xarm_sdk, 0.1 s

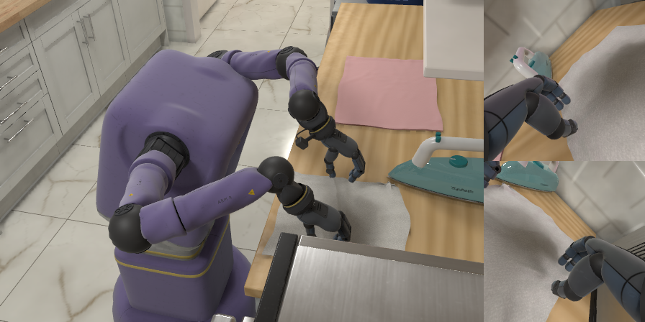R 576 -394 947, 0 1 -100, 100 4 0, 30, tips 17 18 105, 26 63 106, 7 63 106. L 585 -170 948, 0 1 -100, -100 -3 0, 30, tips 17 -17 106, 26 -63 106, 7 -63 106. Camera 656 -1144 1730, -25 76 -61, 96 27 -6
right.set_servo_cartesian([576.0, -394.0, 947.3, 179.8, -0.4, 92.3])
right.set_gripper_position(305)
right.move_thumb(16.6, 17.6, 105.2)
right.move_index(26.3, 62.9, 106.4)
right.move_middle(7.2, 62.8, 106.4)
left.set_servo_cartesian([585.2, -169.9, 947.7, -179.8, 0.4, -88.2])
left.set_gripper_position(311)
left.move_thumb(16.6, -17.2, 105.7)
left.move_index(26.3, -63.1, 106.5)
left.move_middle(7.2, -63.1, 106.5)

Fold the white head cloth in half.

right.set_servo_cartesian([578.7, -393.5, 945.4, 179.8, -0.3, 92.3])
right.set_gripper_position(306)
right.move_thumb(16.5, 17.6, 105.1)
right.move_index(26.3, 63.3, 106.4)
right.move_middle(7.2, 62.2, 106.4)
left.set_servo_cartesian([584.4, -169.0, 945.4, -179.6, 0.2, -87.9])
left.set_gripper_position(309)
left.move_thumb(16.5, -17.2, 105.6)
left.move_index(26.3, -63.5, 106.2)
left.move_middle(7.2, -63.2, 106.9)
